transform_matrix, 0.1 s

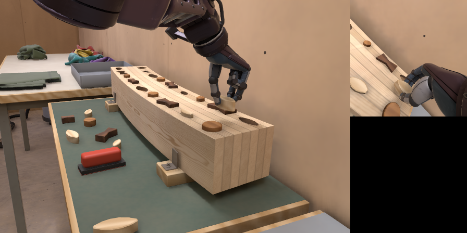R 560 -170 962, -1 0 -100, 99 13 -1, 20, tips 13 22 104, 20 54 106, 5 55 105, -9 36 47, -18 35 43. Base. Camera 215 -708 1126, 38 87 -31, 92 -39 1
matrix: -0.126 0.992 -0.007 0.560 0.992 0.126 -0.002 -0.170 -0.001 -0.007 -1.000 0.962; gripper: 0.020; thumb: 0.013 0.022 0.104; index: 0.020 0.054 0.106; middle: 0.005 0.055 0.105; ring: -0.009 0.036 0.047; little: -0.018 0.035 0.043
base: 0.000 0.000 0.000

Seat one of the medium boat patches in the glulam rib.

matrix: -0.100 0.995 0.000 0.602 0.995 0.100 -0.004 -0.173 -0.004 0.000 -1.000 0.950; gripper: 0.005; thumb: 0.014 0.038 0.099; index: 0.019 0.045 0.102; middle: 0.005 0.046 0.102
